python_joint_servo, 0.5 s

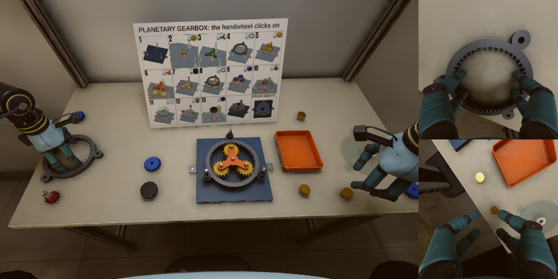R joints 108 104 -102 142 -88 96 -112, 292 -341 134, 0 1 -100, 87 -49 0, 30, tips 18 -23 131, 19 23 132, -19 22 131, -19 -22 131. L joints 94 77 -112 100 -92 71 -126, 439 409 15, 1 0 -100, -86 -52 -1, 77, tips 18 49 132, 19 -45 132, -19 -45 132, -19 48 131. Torso joints 699. Base. Head -1 56. Camera 124 -2 538, 56 -1 -83, -2 -100 0
right.servo_j([1.884, 1.811, -1.788, 2.474, -1.543, 1.675, -1.960])
right.gripper.move(0.030)
right.move_thumb(0.018, -0.023, 0.131)
right.move_index(0.019, 0.023, 0.132)
right.move_middle(-0.019, 0.022, 0.131)
right.move_ring(-0.019, -0.022, 0.131)
left.servo_j([1.641, 1.335, -1.963, 1.738, -1.614, 1.240, -2.190])
left.gripper.move(0.077)
left.move_thumb(0.018, 0.049, 0.132)
left.move_index(0.019, -0.045, 0.132)
left.move_middle(-0.019, -0.045, 0.132)
left.move_ring(-0.019, 0.048, 0.131)
torso.move(0.699)
base.move(0.000, 0.000, 0.000)
head.move(-0.022, 0.970)

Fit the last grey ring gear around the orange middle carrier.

right.servo_j([1.884, 1.814, -1.788, 2.474, -1.543, 1.675, -1.962])
right.move_index(0.019, 0.023, 0.131)
right.move_middle(-0.019, 0.023, 0.131)
right.move_ring(-0.019, -0.023, 0.131)
left.servo_j([1.676, 1.348, -1.935, 1.787, -1.608, 1.305, -2.162])
left.gripper.move(0.103)
left.move_thumb(0.018, 0.056, 0.128)
left.move_index(0.019, -0.063, 0.128)
left.move_middle(-0.019, -0.063, 0.128)
left.move_ring(-0.019, 0.066, 0.126)
